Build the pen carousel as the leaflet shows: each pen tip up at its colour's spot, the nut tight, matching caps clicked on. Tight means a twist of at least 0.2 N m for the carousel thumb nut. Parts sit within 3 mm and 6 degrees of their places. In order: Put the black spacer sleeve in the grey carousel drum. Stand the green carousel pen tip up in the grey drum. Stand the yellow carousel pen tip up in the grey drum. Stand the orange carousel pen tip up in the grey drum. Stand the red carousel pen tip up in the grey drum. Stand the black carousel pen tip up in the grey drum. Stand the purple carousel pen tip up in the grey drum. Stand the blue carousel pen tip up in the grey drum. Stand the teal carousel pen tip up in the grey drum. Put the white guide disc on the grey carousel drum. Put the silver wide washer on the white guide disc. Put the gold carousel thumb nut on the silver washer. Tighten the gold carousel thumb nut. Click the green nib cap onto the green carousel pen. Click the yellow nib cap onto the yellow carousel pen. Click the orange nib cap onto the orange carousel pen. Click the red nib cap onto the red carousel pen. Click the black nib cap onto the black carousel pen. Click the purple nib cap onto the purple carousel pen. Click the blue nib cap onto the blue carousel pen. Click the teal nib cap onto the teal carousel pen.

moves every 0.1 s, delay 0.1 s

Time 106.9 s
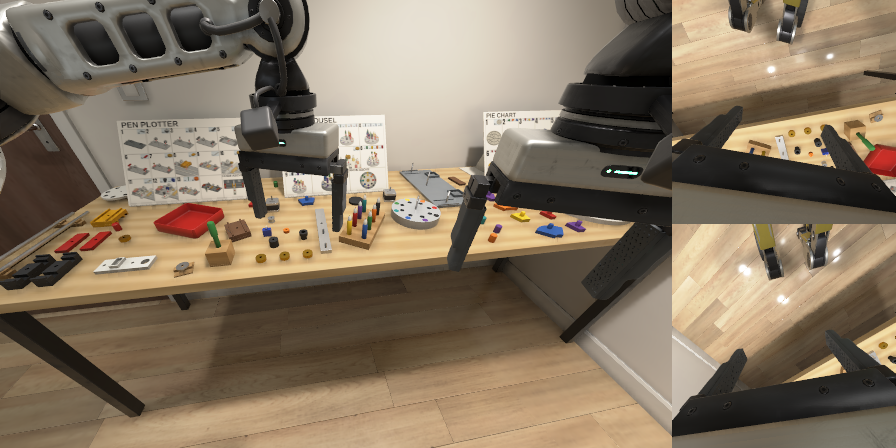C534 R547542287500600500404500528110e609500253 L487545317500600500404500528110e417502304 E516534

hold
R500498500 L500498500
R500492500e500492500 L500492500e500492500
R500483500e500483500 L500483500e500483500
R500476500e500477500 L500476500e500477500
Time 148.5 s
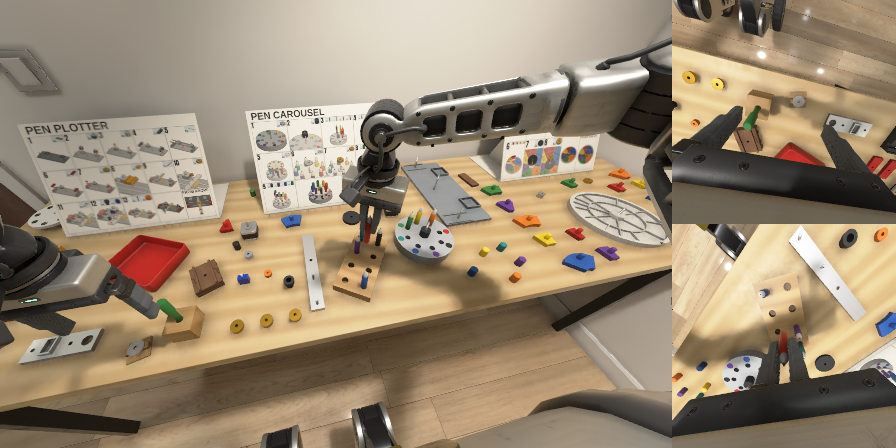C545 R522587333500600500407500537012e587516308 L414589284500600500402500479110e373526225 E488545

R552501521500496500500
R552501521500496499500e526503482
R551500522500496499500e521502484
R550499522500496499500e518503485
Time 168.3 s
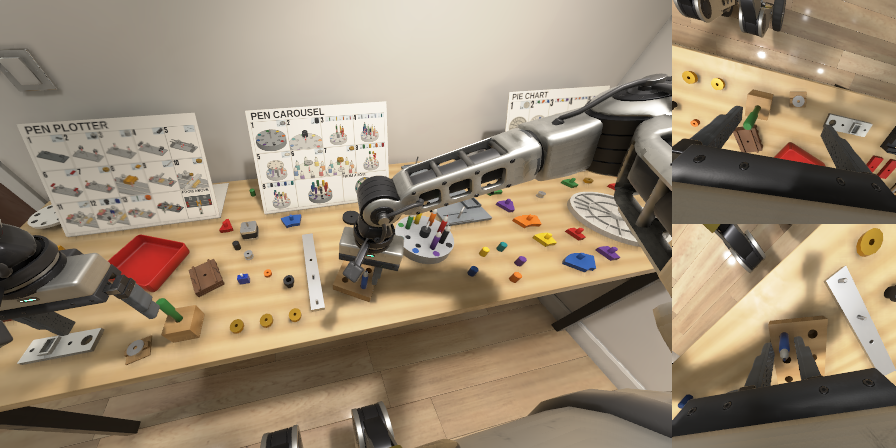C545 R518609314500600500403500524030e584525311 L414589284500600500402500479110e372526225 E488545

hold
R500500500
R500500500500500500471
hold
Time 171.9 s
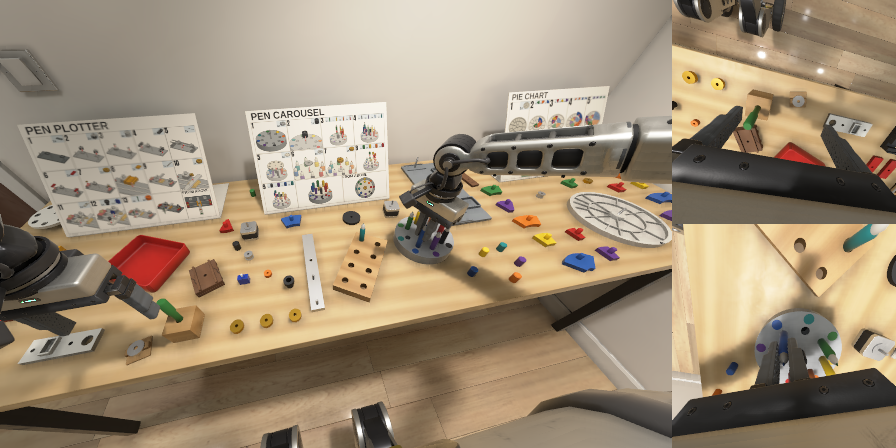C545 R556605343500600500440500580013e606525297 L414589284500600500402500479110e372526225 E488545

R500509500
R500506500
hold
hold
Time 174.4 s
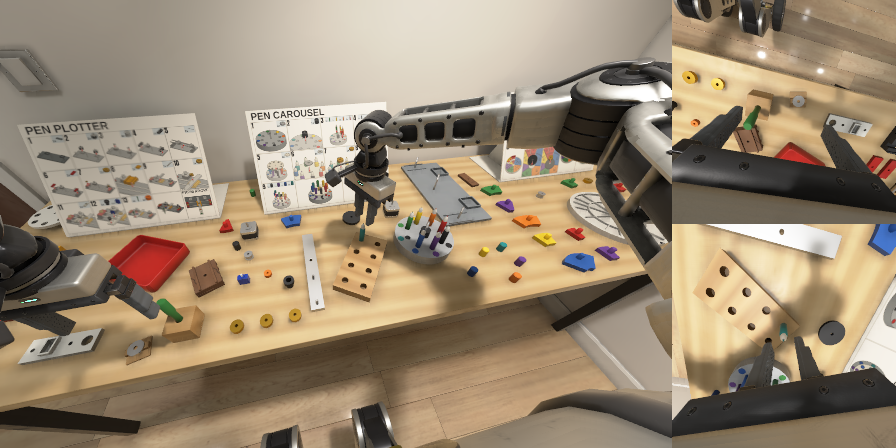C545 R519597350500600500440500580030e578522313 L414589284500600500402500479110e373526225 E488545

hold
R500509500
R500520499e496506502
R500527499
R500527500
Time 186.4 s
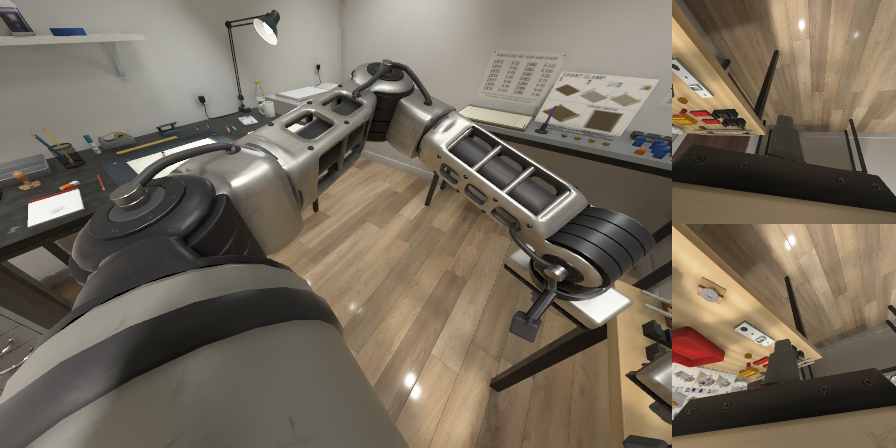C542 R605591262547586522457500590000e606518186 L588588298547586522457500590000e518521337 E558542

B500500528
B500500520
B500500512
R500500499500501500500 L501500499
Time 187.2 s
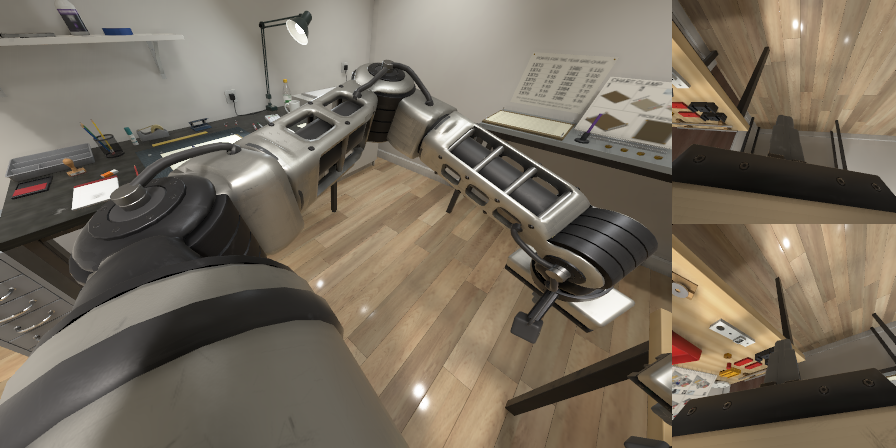C542 R605591262547586522458500591000e606518187 L589588297547586522457500590000e516521337 E558542

L501500501500500500500 B526500510
B531501512
B536501515
L500501500 B541501517
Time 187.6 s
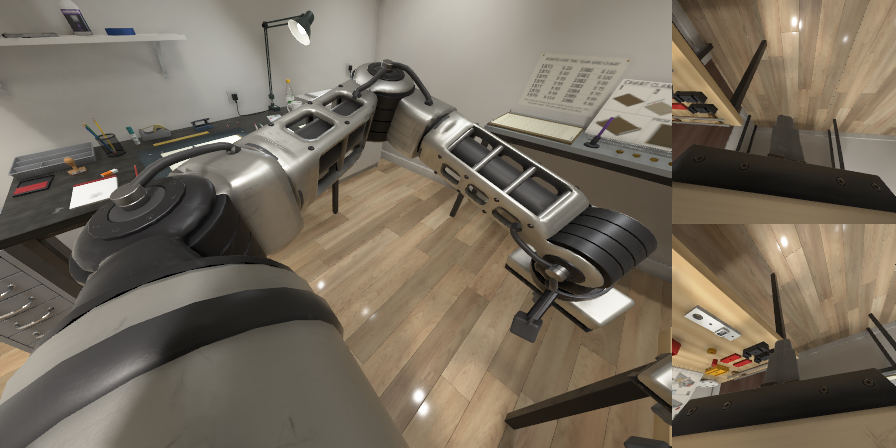C542 R605591262547586522458500591000e605518186 L589587298547586522458500591000e515521336 E558542

B545500518
B550501520
L500501501 B554501522
R500500501 B558501523
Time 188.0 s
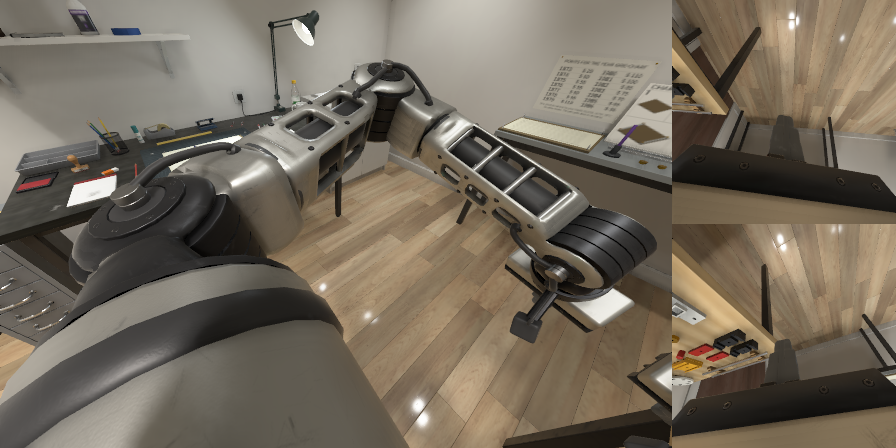C542 R605591262547586522458500591000e604518185 L589588297547586522458500591000e515521336 E558542

B561501524
B565502526
B568502527
B570502528
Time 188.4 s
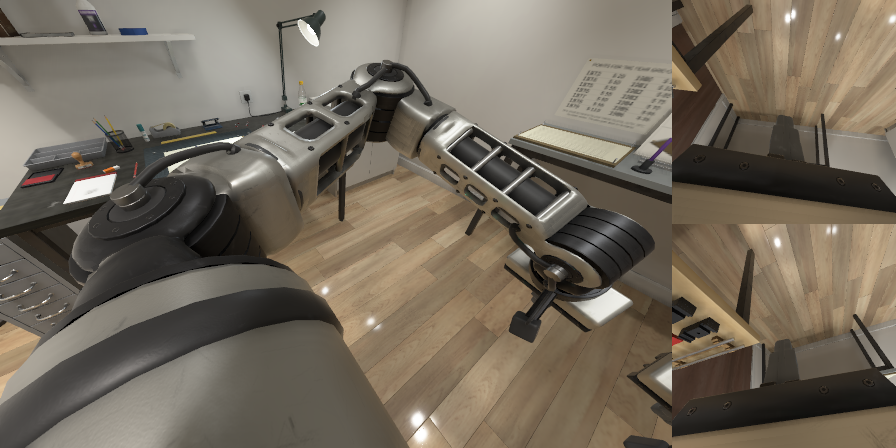C542 R605591262547586522458500591000e603518185 L588588298547586522458500591000e514522335 E558542

B572502529
B573502529
B575502530
B576502530
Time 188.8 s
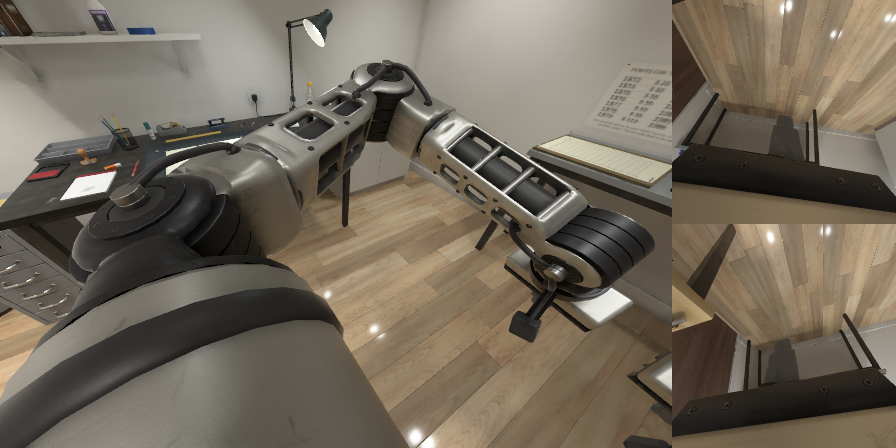C542 R605591262547586521458500591000e606518188 L588588298547586522458500591000e516522337 E558542

B576502530
B575502530
B575502530
B574502530
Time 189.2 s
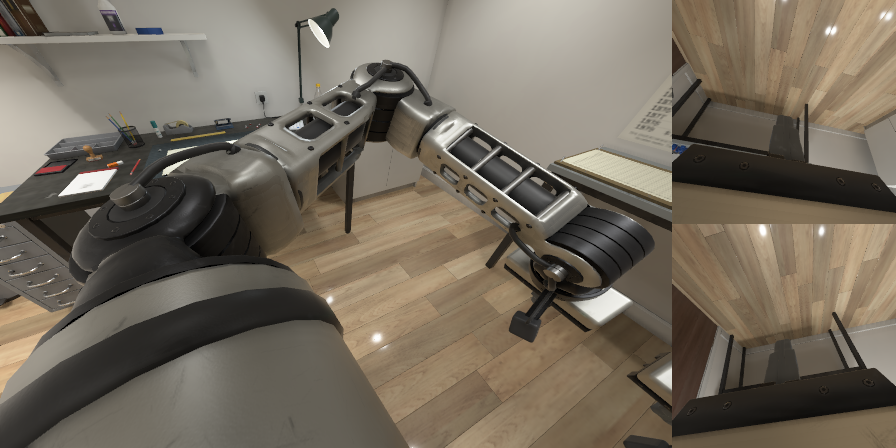C542 R605591262547586521458500591000e602518185 L588588298547586522458500591000e514522335 E558542

B573502529
B571502528
B569502528
B566502527
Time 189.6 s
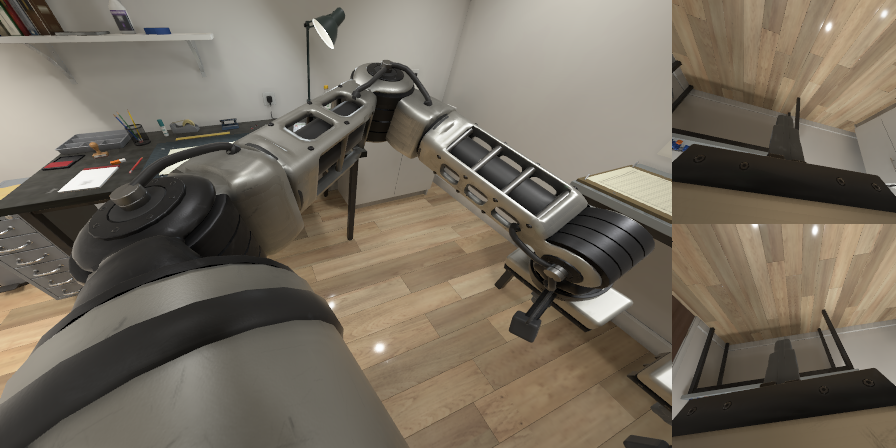C542 R605591262547586521458500591000e606518188 L588588298547586522458500591000e516522337 E558542

B563501525
B559501523
B556501522
B552501521
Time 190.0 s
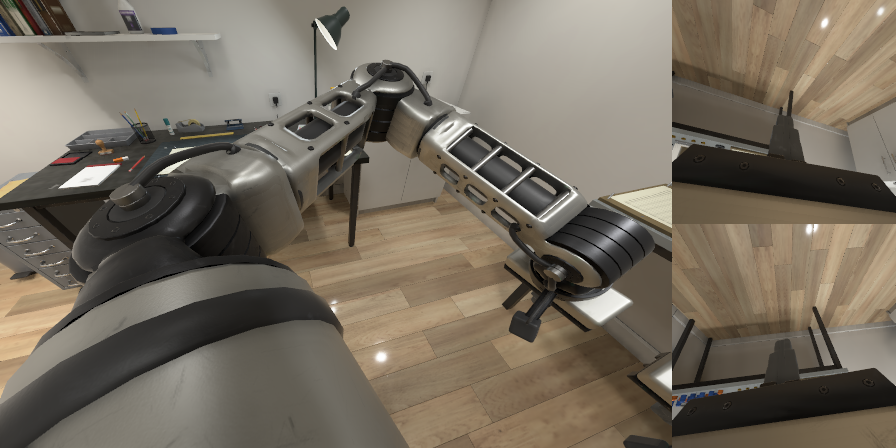C542 R605591262547586521458500591000e603518185 L588588298547586522458500591000e514522335 E558542

B548501519
B543501517
L500499499 B538500515
B533500514
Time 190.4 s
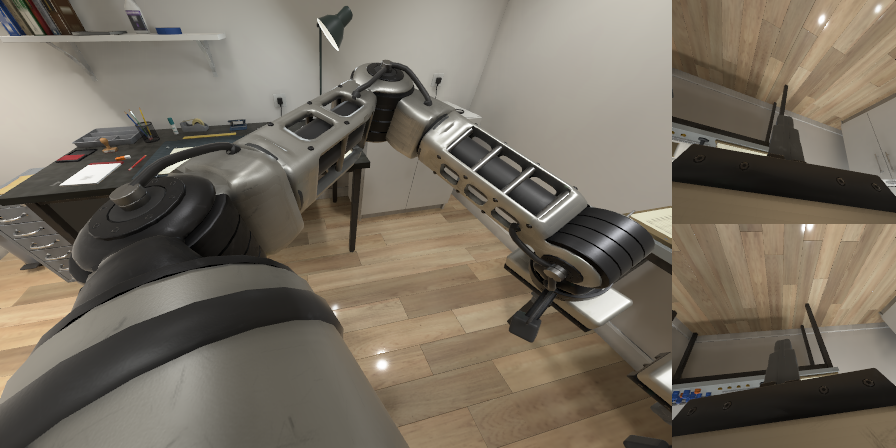C542 R605591262547586521458500591000e604518186 L588588298547586522458500591000e515521336 E558542

B527500512
B522500509
B517500506
B511500504
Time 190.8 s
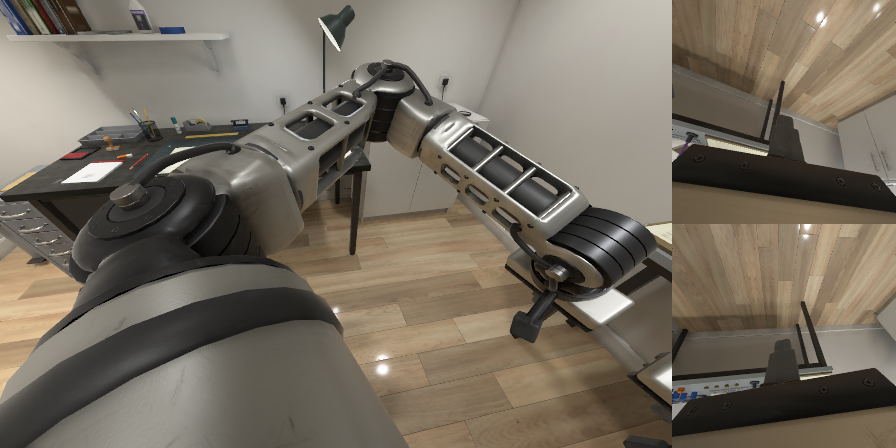C542 R605591262547586521458500591000e605518187 L589588297547586522458500591000e516521336 E558542

B505500502
B502500499
B502500495
B504500491
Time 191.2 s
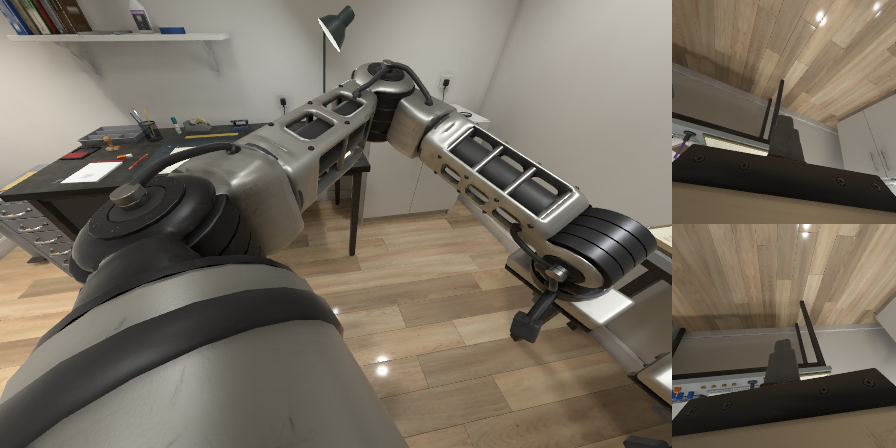C542 R605591262547586521458500591000e606518188 L589588297547586522458500591000e516521337 E558542

B506500486
B507500481
B509500476
R500500499 B511500471
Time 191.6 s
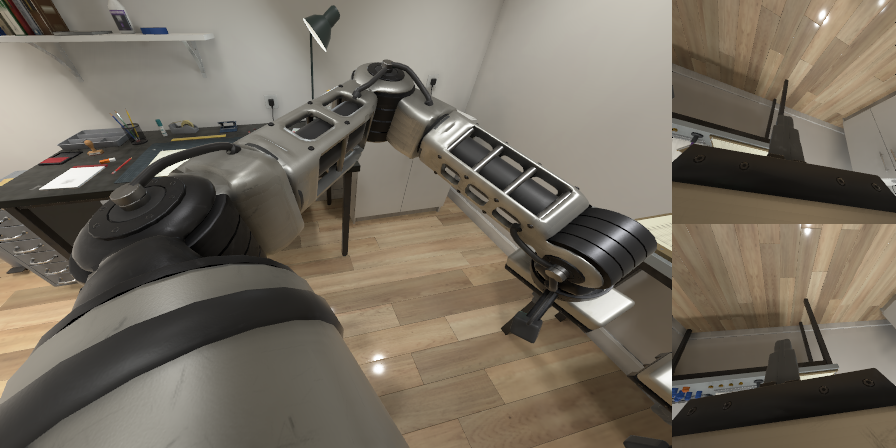C542 R605591262547586522458500591000e606518189 L589588297547586522458500591000e515521337 E558542

B513500467
B514500463
B516499459
L501500499 B518499454
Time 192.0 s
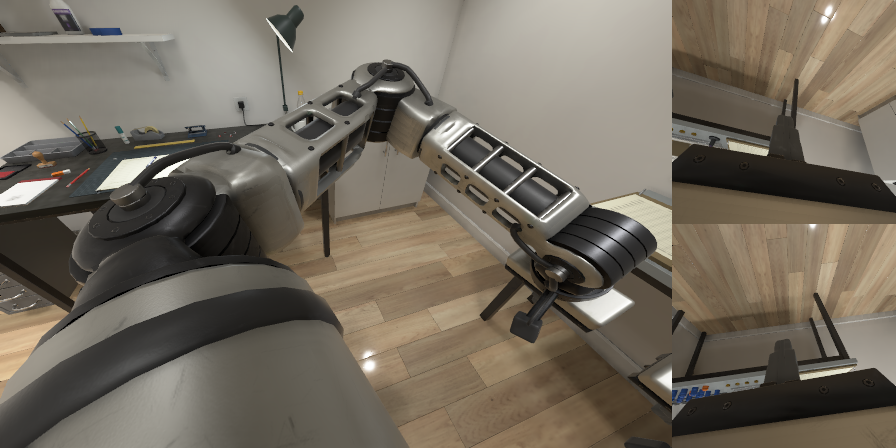C542 R605591261547586522458500591000e606518189 L589588297547586522458500591000e514521337 E558542

R501500499 B519499450
B520499447
B522499443
B523499439
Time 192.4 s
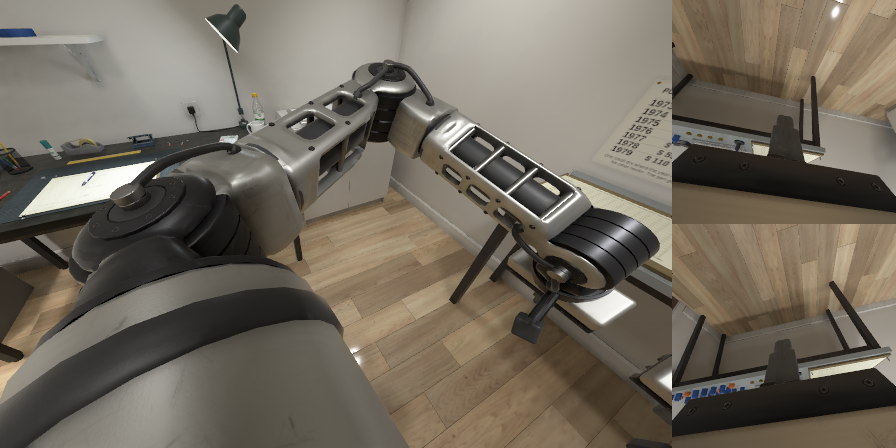C542 R605591261547586522458500591000e606518189 L589588297547586522458500591000e513521337 E558542

B524499436
B525498433
B527498430
B528498427
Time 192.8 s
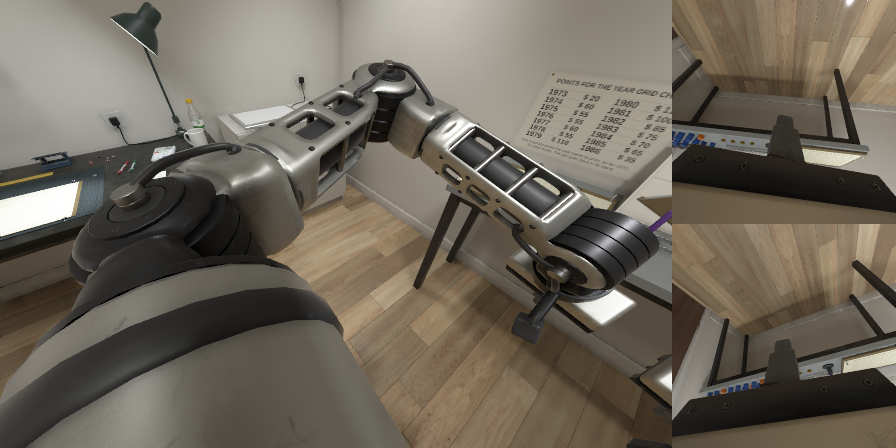C542 R605591261547586522458500591000e606518189 L589588297547586522458500591000e512521337 E558542

B529498424
B530498422
L500500499 B531498420
B531498418
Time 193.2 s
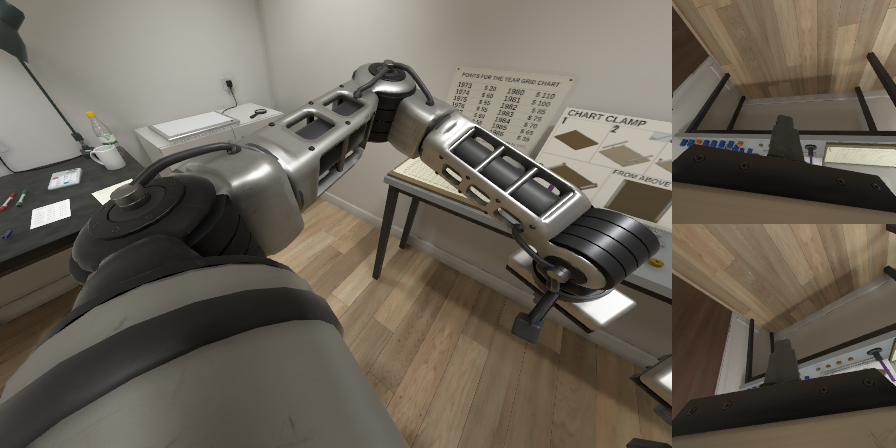C542 R605591261547586522458500591000e606518190 L589588297547586522458500591000e512521337 E558542

B532497416
R500500499 B532497414
B533497413
B533498412
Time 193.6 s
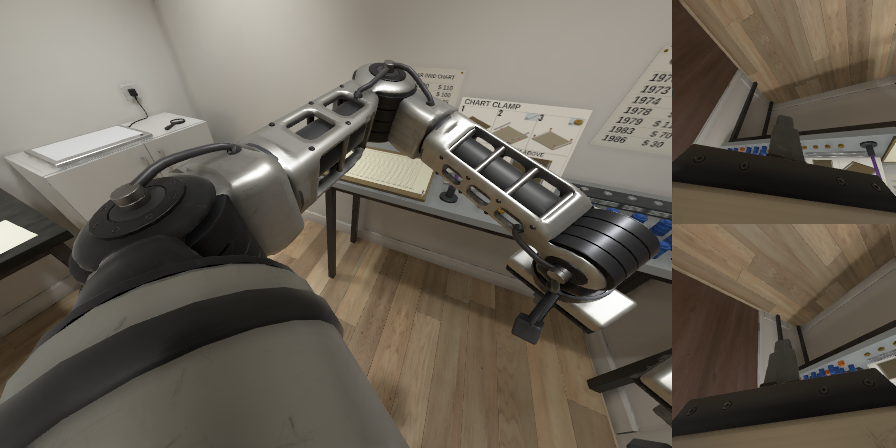C542 R605591261547586522458500591000e606518190 L589588297547586522458500591000e511521336 E558542

B534498412
B534497411
B534497411
B534497411
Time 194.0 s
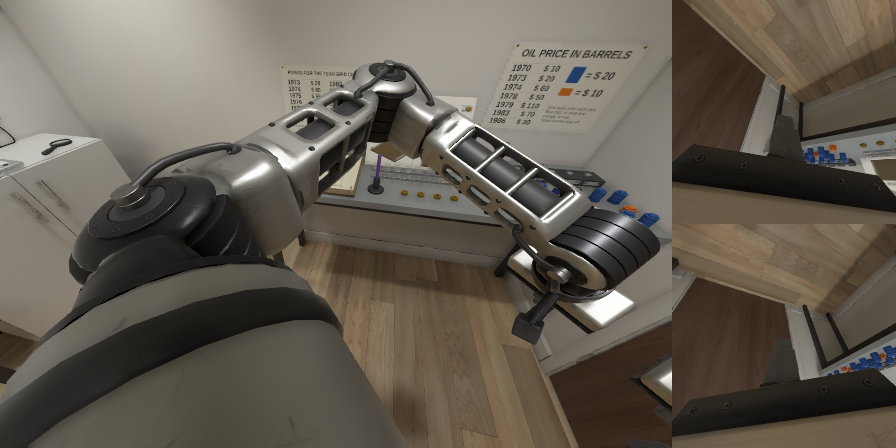C542 R605591261547586522458500591000e606518190 L589588297547586522458500591000e511521336 E558542

B534497411
B533497411
B533497412
B533498414
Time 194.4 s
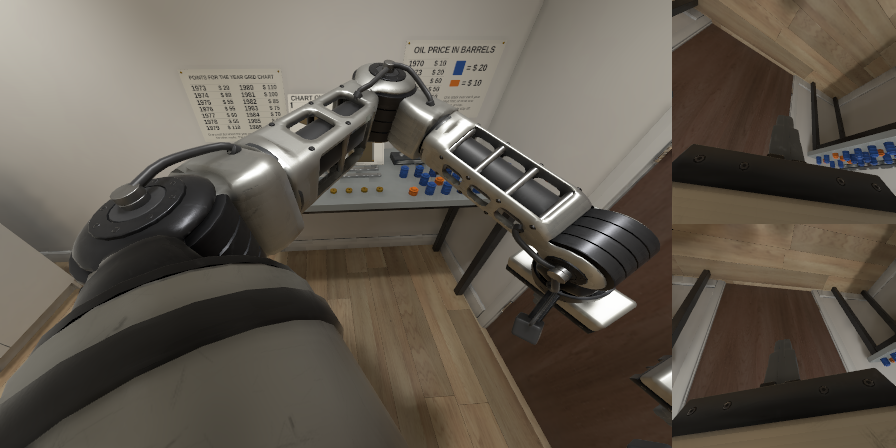C542 R605591261547586522458500591000e606518190 L589588297546586522458500591000e511521336 E558542

B532498415
B532498416
B531497418
B530497420
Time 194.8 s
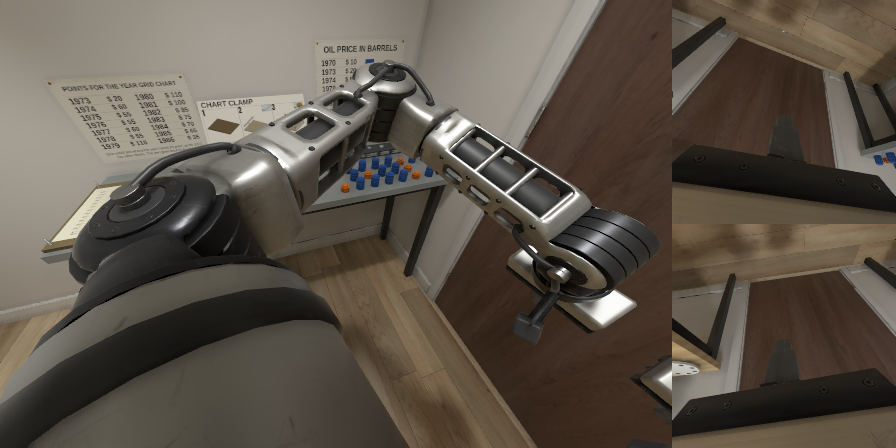C542 R605591261547586522458500591000e606518190 L589588297547586522458500591000e512521337 E558542

B529498422
R500500500 B529498425
B528498427
B527498430
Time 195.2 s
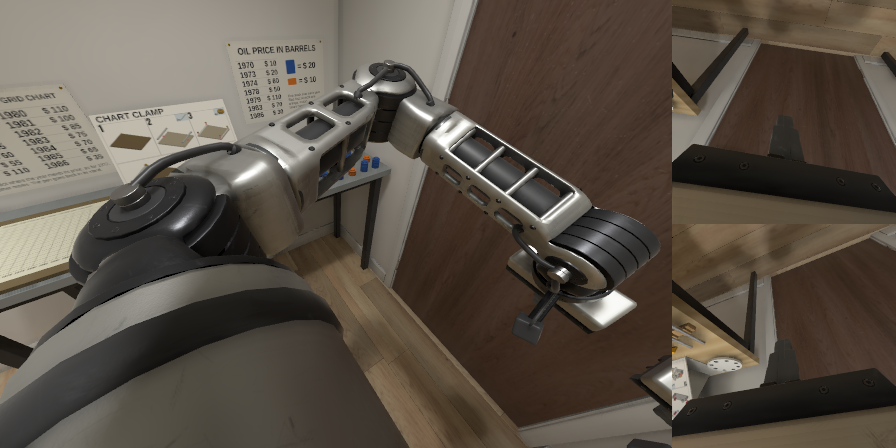C542 R605591261547586522458500591000e606518189 L589588297547586522458500591000e512521336 E558542

B525499433
B524499437
B523499440
B522499443
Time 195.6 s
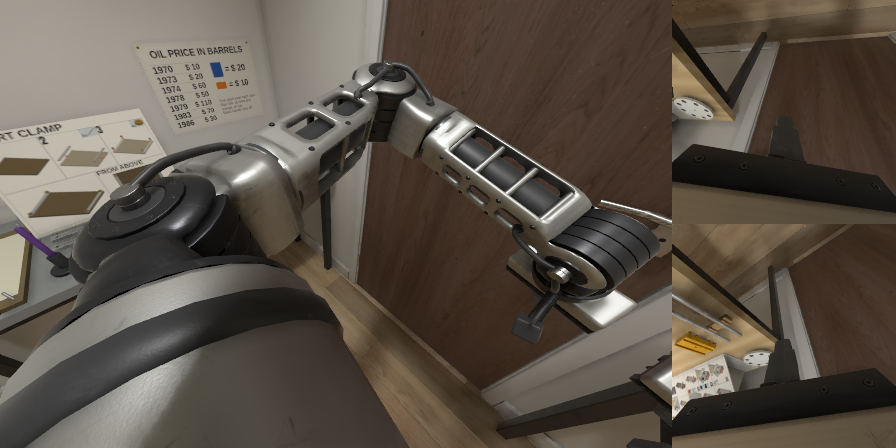C542 R605591261547586522458500591000e606518189 L589588297547586522458500591000e513521337 E558542

B520499447
B518499451
B517499455
B516500459
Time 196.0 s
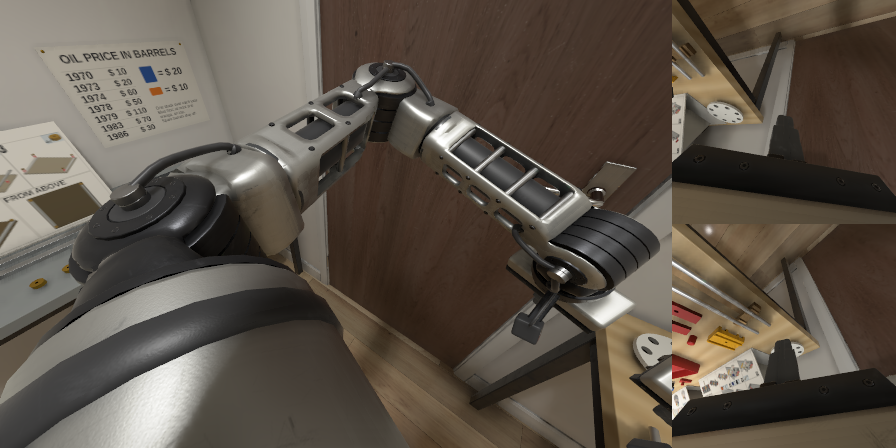C542 R605591261547586522458500591000e606518189 L589588297547586522458500591000e514521337 E558542

R500500501 L500500501 B514500463
B512500468
B511499472
L499500500 B509500477
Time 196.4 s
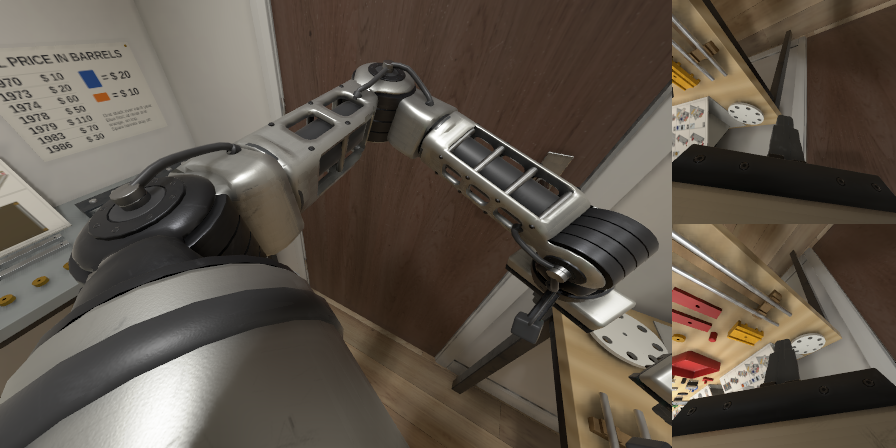C542 R605591261547586522458500591000e606518187 L589588297547586522458500591000e516521337 E558542

B507500482
R499500501 L499500501 B505500486
B503500491
B502500495
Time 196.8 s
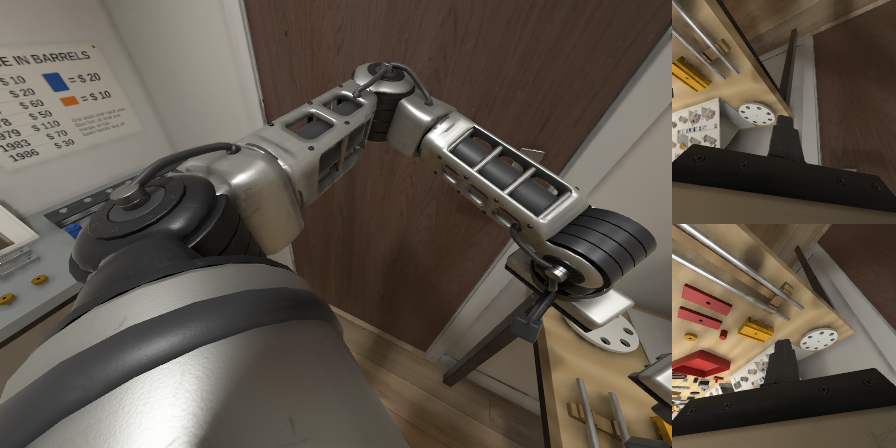C542 R605591262547586522458500591000e606518188 L588588297547586522458500591000e516522337 E558542

hold
hold
R509505505500501500500 L508505505
R519510511500502499500 L517510510500501499500
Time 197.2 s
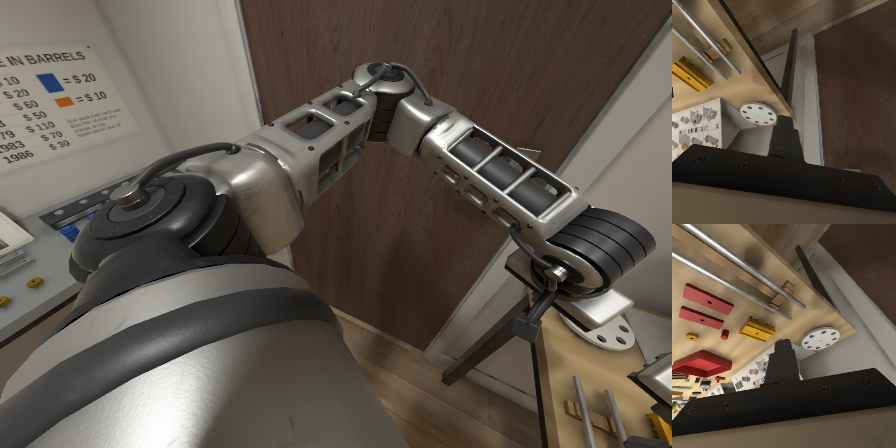C542 R607592262547586521458500591000e607519188 L590588298547586522458500591000e517522337 E558542

R528516516500502499500 L525515515500502499500
R532518519501502499500 L530516517501503499500
R534518520501503499500 L532518518501503499500
R535518520501503498500 L533518518500503499500
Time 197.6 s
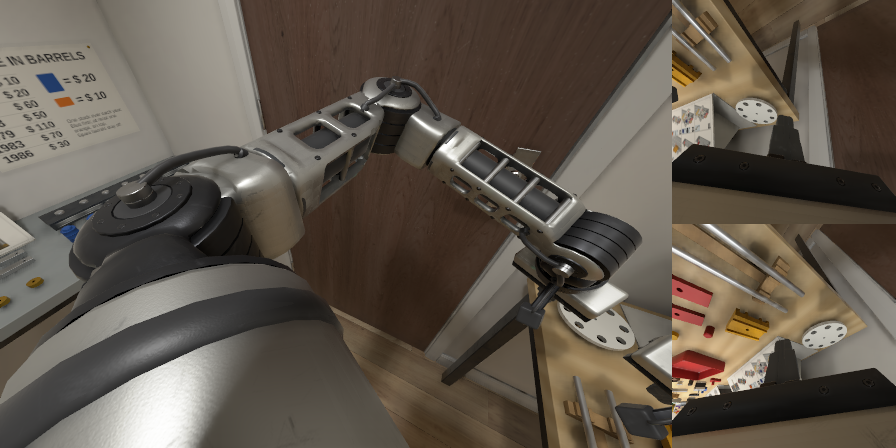C542 R619599270549585520462500592000e606524194 L602595305548585521461500592000e520527335 E558542

R535519521501503498500 L532518519500502498500
R535519520501503498500 L532518519501502498500
R534518520 L533518519501503498500
R532517519501502499500 L533518518
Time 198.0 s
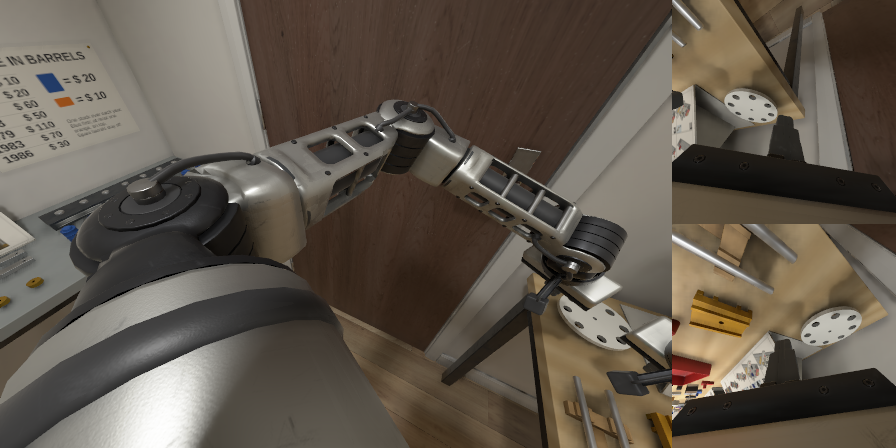C542 R634607279551584518466500594000e605531202 L615603313551584520464500593000e525534330 E558542

R525513515501502499500 L531517518500502499500
R516508510500502499500 L529515516500503499500
R508503505 L522511513
L515508508500501499500
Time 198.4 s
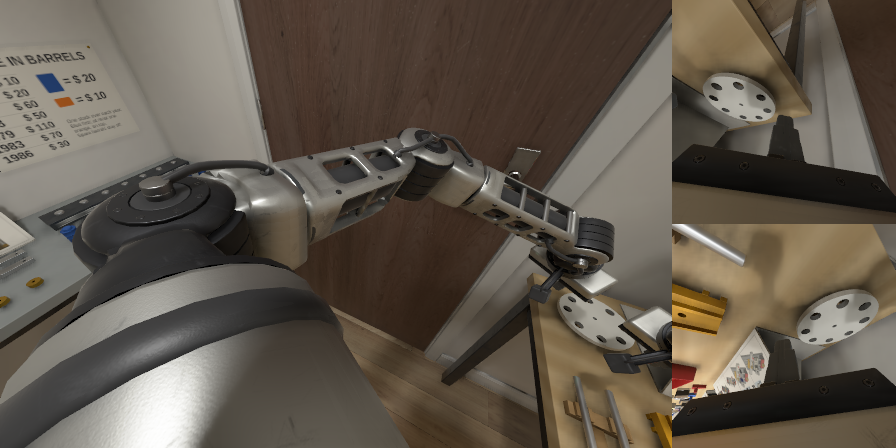C542 R642611283553583517468501595000e603536208 L627610320552584518467500594000e531540323 E558542

L508504504
L503501501500500499500
hold
hold
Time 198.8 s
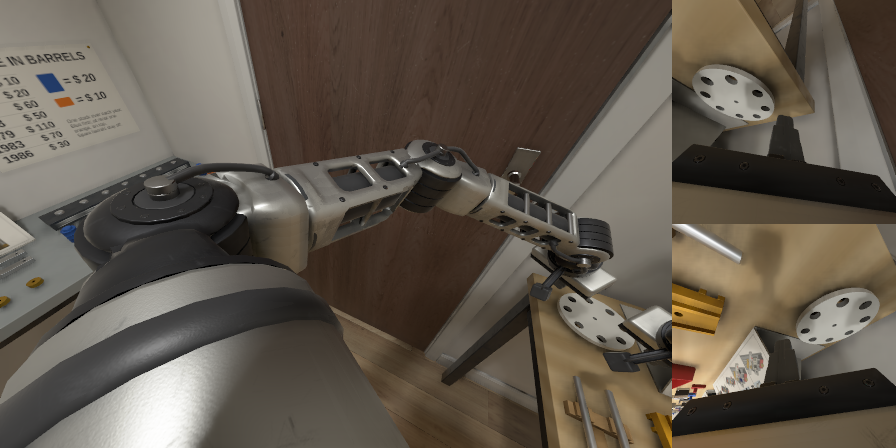C542 R642611283553583517468500595000e603536208 L629611321553583518467500595000e532542322 E558542

hold
R505508502 L504508502
R510517504 L509516504
R511521505 L512520505
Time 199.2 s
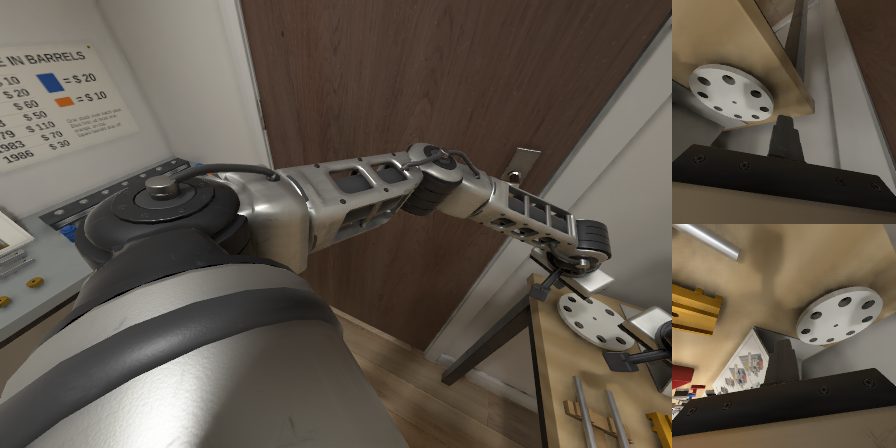C542 R643613284553583517468501595000e603537209 L630613322553583518467500595000e533543321 E558542

R511519505 L512518505
R509514504 L509515504
R506511503 L507511502
R502506504 L505506498
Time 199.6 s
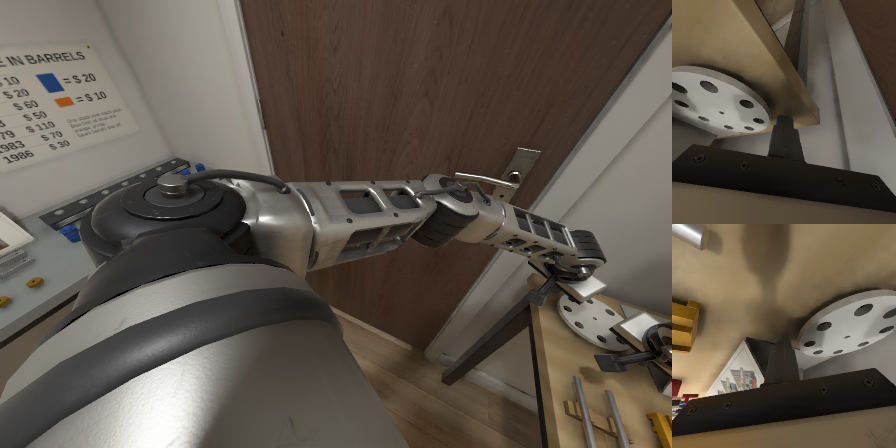C542 R648620286553583517468500595000e600543213 L635620324553583518467501595000e537550312 E558542

R499502506 L503502494
R498500507 L502500494
R498500506 L502499494
R499500504
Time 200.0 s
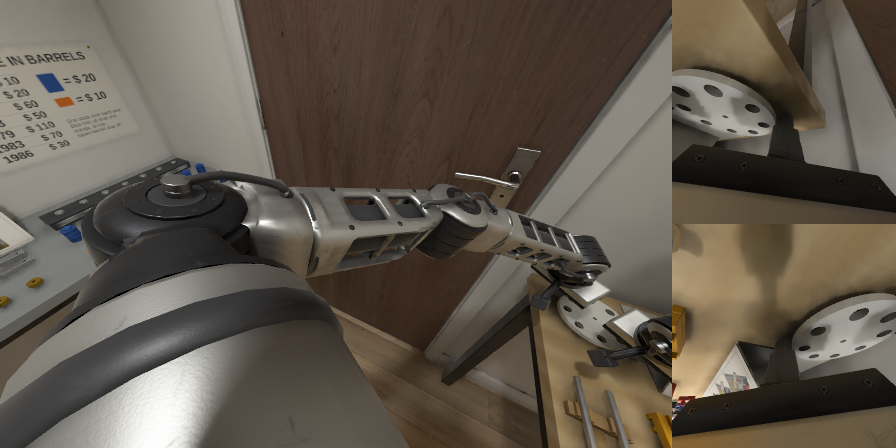C542 R647621288553583517468501595000e598545217 L636621321553583518467500595000e539552307 E558542

R499499502 L501499498
R498494501 L500495498
R496488501 L498489497
R492482500 L494482496
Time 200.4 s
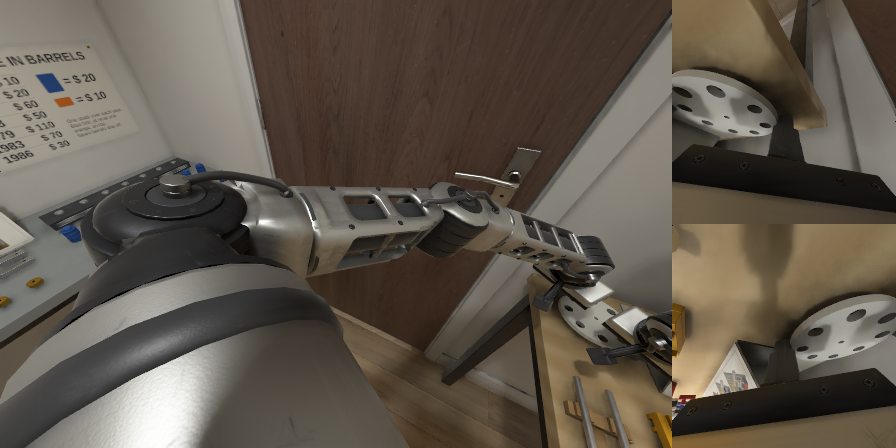C542 R647620288553583517468501595000e598544216 L636620321553583518467500594000e539551308 E558542

R488478498 L489478494
R485475497 L486475493
R485474497 L486476493
R488479498 L489480494
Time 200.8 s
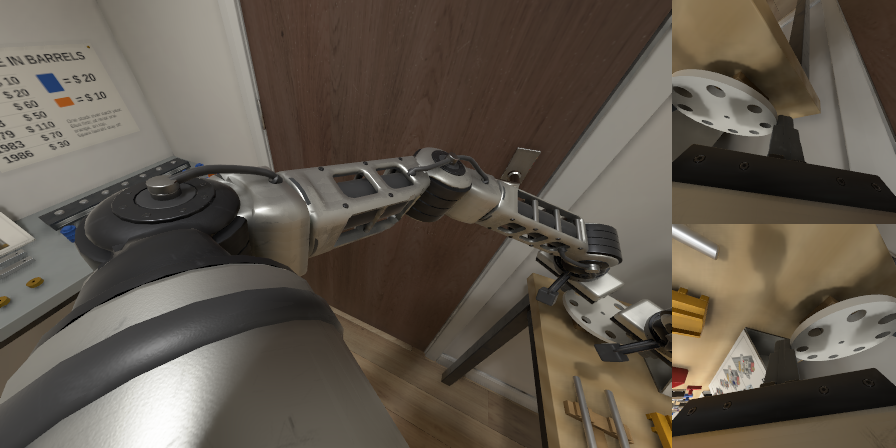C542 R642611287553583517468501595000e601538213 L631611320553583519467500594000e535543318 E558542

R491483499 L492484495
R492481500501499500500 L493481496500500500500
R491476502501498500500 L491477497500499500500
R480479503501494500500 L476479497499496500500
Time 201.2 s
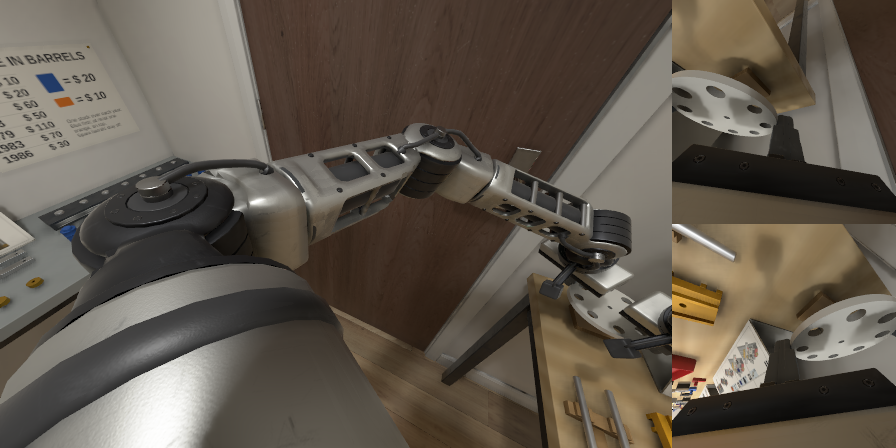C542 R639603286553583518468501595000e602532209 L627603319553583519467499594000e531537324 E558542

R468486504500491500500 L460486496499492500500
R460491504500489500500 L451493495499490500500
R458494504500489500500e500489498 L449495495499490500500
R458496505501489501500e499489500 L448497495499490500500
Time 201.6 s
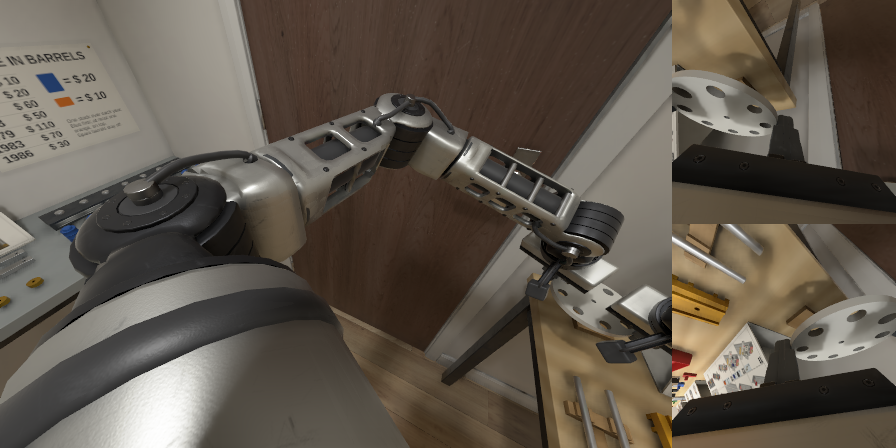C542 R626598286551583524456501590000e604527206 L611598318550583525456500590000e523530333 E558542

R458497506501488501500e499493501 L448497495500489500500
R457496505501488500500 L449497494500489500500
R457496505501489500500 L449496494499489500500e477492513
R456496506501488501500 L449497494499489500500
